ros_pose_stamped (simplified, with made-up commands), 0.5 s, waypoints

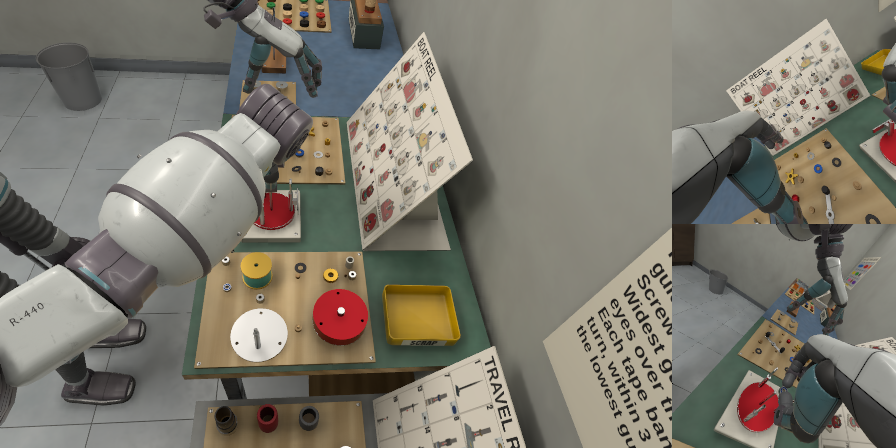R 612 -17 129, 1 0 -100, 6 100 0, 1, tips 24 43 133, 27 72 135, 8 56 79. L 627 226 168, 0 0 -100, -100 0 0, 119, tips 21 14 152, 30 -130 154, 6 -130 154. Base. Camera 643 -603 728, 11 62 -78, 99 -7 8
right_pose: {position: {x: 0.6118, y: -0.0167, z: 0.1294}, orientation: {x: 0.032, y: 0.999, z: 0.000, w: 0.007}}
right_gripper: {position: 0.0006}
right_thumb: {thumb_x: 0.0244, thumb_y: 0.0431, thumb_z: 0.1330}
right_index: {index_x: 0.0272, index_y: 0.0721, index_z: 0.1349}
right_middle: {middle_x: 0.0085, middle_y: 0.0561, middle_z: 0.0794}
left_pose: {position: {x: 0.6267, y: 0.2259, z: 0.1680}, orientation: {x: 0.707, y: -0.707, z: 0.000, w: 0.000}}
left_gripper: {position: 0.1190}
left_thumb: {thumb_x: 0.0214, thumb_y: 0.0135, thumb_z: 0.1519}
left_index: {index_x: 0.0299, index_y: -0.1296, index_z: 0.1536}
left_middle: {middle_x: 0.0058, middle_y: -0.1301, middle_z: 0.1545}
base: {forward: 0.0000, left: 0.0000, turn_left: 0.000}

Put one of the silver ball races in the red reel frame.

right_pose: {position: {x: 0.6085, y: -0.0034, z: 0.1242}, orientation: {x: 0.008, y: 1.000, z: -0.001, w: 0.003}}
right_gripper: {position: 0.0000}
right_thumb: {thumb_x: 0.0250, thumb_y: 0.0470, thumb_z: 0.1311}
right_index: {index_x: 0.0279, index_y: 0.0681, index_z: 0.1330}
right_middle: {middle_x: 0.0084, middle_y: 0.0561, middle_z: 0.0793}
left_pose: {position: {x: 0.6267, y: 0.2256, z: 0.1682}, orientation: {x: 0.707, y: -0.707, z: 0.000, w: 0.000}}
